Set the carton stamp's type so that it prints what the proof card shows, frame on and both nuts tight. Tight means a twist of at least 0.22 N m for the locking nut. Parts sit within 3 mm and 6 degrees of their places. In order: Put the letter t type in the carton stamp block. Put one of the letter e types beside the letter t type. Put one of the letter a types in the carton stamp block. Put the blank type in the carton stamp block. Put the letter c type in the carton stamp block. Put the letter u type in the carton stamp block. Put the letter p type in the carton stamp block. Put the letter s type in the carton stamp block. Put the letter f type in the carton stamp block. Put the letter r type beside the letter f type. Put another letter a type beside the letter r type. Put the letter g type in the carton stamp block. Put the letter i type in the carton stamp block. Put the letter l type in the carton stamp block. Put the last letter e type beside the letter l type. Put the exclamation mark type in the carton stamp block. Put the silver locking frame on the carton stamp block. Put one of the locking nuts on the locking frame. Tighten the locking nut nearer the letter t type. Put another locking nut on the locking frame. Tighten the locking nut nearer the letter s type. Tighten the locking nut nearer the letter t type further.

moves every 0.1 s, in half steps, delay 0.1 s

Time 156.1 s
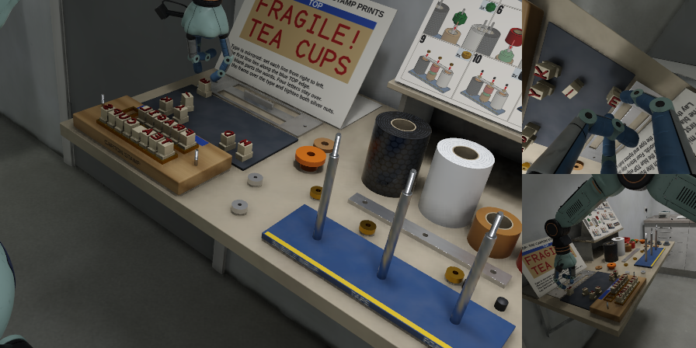C534 R487632534499600499564502577038t500528602i523514646m477513646e448531468

R500500500
hold
R502504501501502498500
R502510501500504500500
R500516500500504500500
R500518500
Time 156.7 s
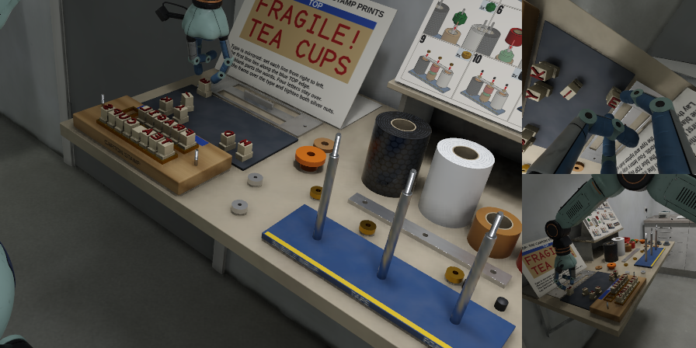C534 R488633534499600499565501576039t500528602i523514646m477513646e448531468

R500518500
R500516500
R500514500
R500510500
hold
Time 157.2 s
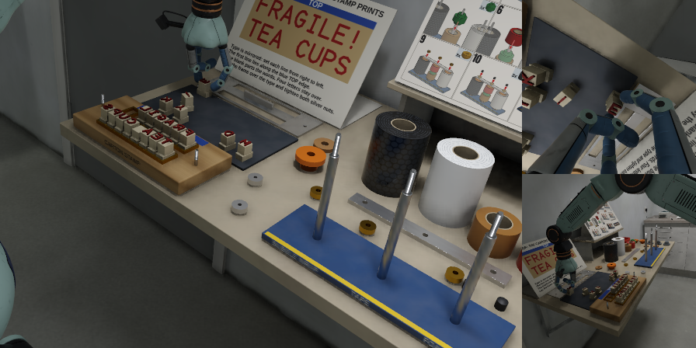C534 R488638535500600499566501575039t500528602i523514646m477513646e449533469

hold
hold
Ri493496501m508495500
hold
Ri493496500
